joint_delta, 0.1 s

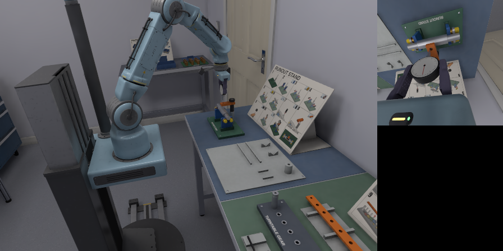R joints -18 29 10 101 -22 58 17, 513 217 204, 0 0 -100, 1 100 0, 53. Torso joints 536. Base. Camera 165 -891 611, 13 88 -46, 98 -19 -8

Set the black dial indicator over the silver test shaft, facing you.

R500498501504503492503490 B500500500
